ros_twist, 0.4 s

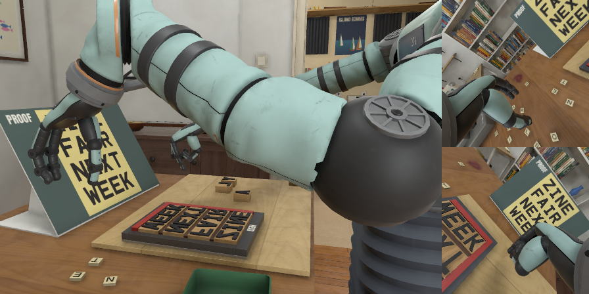R 578 -26 124, -1 -1 -100, 100 8 -1, 0, tips 18 37 68, 14 40 104, 5 37 63. L 570 364 201, 0 0 -100, -100 0 0, 48, tips 13 -9 105, 18 -70 105, 4 -70 105. Base. Camera 261 720 313, 28 -94 -17, -96 -29 0

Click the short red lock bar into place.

right_twist: {linear: {x: 0.043, y: 0.189, z: -0.043}, angular: {x: 0.00, y: 0.00, z: -0.12}}
right_gripper: {position: 0.000}
right_thumb: {thumb_x: 0.000, thumb_y: 0.000, thumb_z: 0.000}
right_index: {index_x: 0.000, index_y: 0.000, index_z: 0.000}
right_middle: {middle_x: 0.000, middle_y: 0.000, middle_z: 0.000}
left_twist: {linear: {x: 0.000, y: 0.001, z: 0.000}, angular: {x: 0.00, y: 0.00, z: 0.00}}
left_gripper: {position: 0.049}
left_thumb: {thumb_x: 0.000, thumb_y: 0.000, thumb_z: 0.000}
left_index: {index_x: 0.000, index_y: 0.000, index_z: 0.000}
left_middle: {middle_x: 0.000, middle_y: 0.000, middle_z: 0.000}
cmd_vel: {linear: {x: 0.000, y: 0.000}, angular: {z: 0.000}}
